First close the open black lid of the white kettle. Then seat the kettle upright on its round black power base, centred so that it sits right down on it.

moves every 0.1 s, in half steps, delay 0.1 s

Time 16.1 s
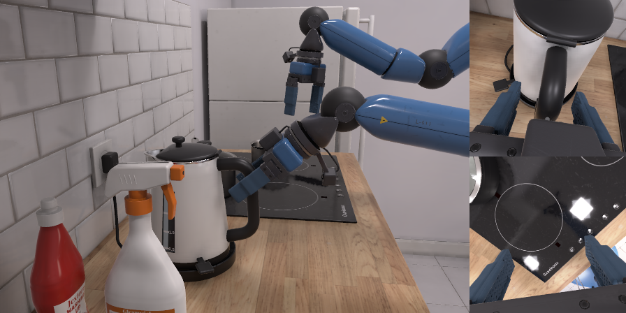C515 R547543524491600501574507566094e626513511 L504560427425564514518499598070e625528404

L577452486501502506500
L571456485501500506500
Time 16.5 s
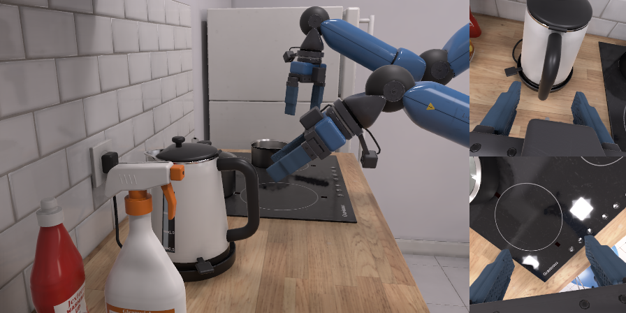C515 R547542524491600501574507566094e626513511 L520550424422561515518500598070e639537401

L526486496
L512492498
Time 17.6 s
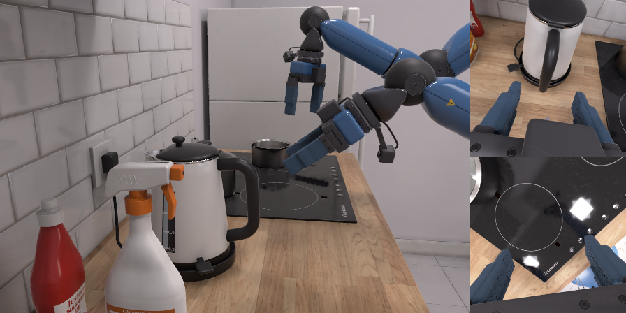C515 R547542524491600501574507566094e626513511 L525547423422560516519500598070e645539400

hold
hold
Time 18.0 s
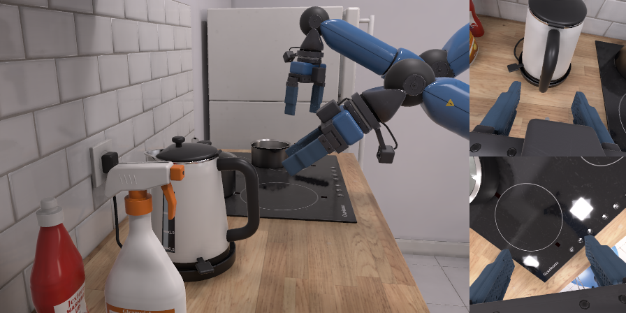C515 R547542524491600501574507566094e626513511 L524547423422560516519500598070e644539400

hold
hold
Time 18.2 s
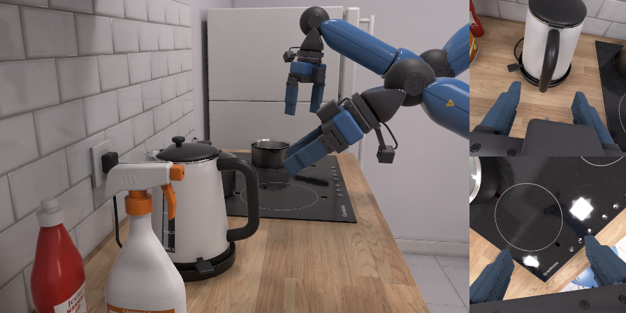C515 R547542524491600501574507566094e626513511 L525547423422560516519500598070e644539400

hold
hold
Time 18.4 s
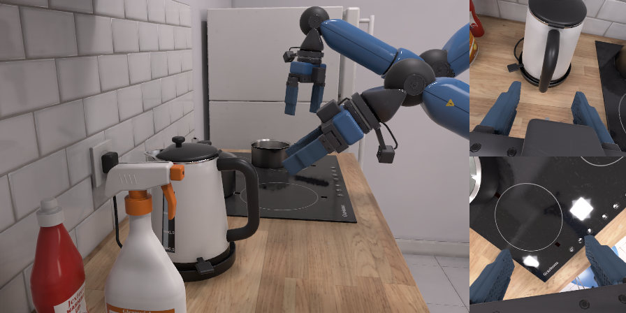C515 R547542524491600501574507566094e626513511 L524547423422560516519500598070e644539400

done
